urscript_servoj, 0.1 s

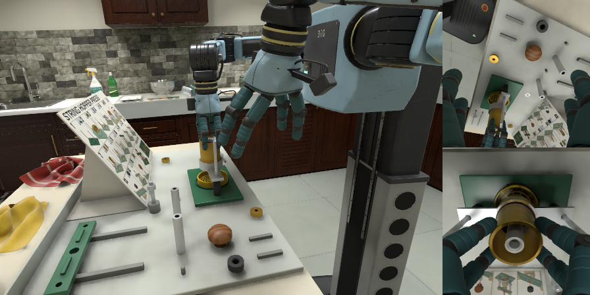R joints 91 19 -95 102 -90 86 163, 405 -3 153, 0 0 -100, -17 99 0, 38, tips 19 -28 130, 19 27 131, -19 28 131, -19 -29 131. L joints 98 100 -81 143 -73 87 75, 315 279 250, 13 -22 -97, 85 52 0, 112, tips 18 66 131, 19 -66 131, -19 -66 131, -19 66 131. Torso joints 758. Base. Camera 398 680 377, -3 -94 -34, -100 5 -4
servoj([1.5809, 0.3391, -1.6496, 1.7877, -1.5780, 1.4975, 2.8525]) # right
rq_move(168) # right
set_thumb([0.019, -0.028, 0.130]) # right
set_index([0.019, 0.027, 0.131]) # right
set_middle([-0.019, 0.028, 0.131]) # right
set_ring([-0.019, -0.029, 0.131]) # right
servoj([1.7085, 1.7529, -1.4093, 2.4906, -1.2797, 1.5146, 1.3095]) # left
rq_move(0) # left
set_thumb([0.018, 0.066, 0.131]) # left
set_index([0.019, -0.066, 0.131]) # left
set_middle([-0.019, -0.066, 0.131]) # left
set_ring([-0.019, 0.066, 0.131]) # left
set_torso([0.758])
set_base([0.000, 0.000, 0.0000])

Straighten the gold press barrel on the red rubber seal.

servoj([1.5783, 0.3376, -1.6518, 1.7868, -1.5810, 1.4950, 2.8534]) # right
rq_move(201) # right
set_thumb([0.019, -0.012, 0.126]) # right
set_index([0.019, 0.003, 0.123]) # right
set_middle([-0.019, 0.004, 0.123]) # right
set_ring([-0.019, -0.003, 0.123]) # right
servoj([1.7083, 1.7539, -1.4095, 2.4912, -1.2798, 1.5144, 1.3090]) # left
set_index([0.019, -0.065, 0.131]) # left
set_middle([-0.019, -0.065, 0.131]) # left
set_ring([-0.019, 0.065, 0.131]) # left
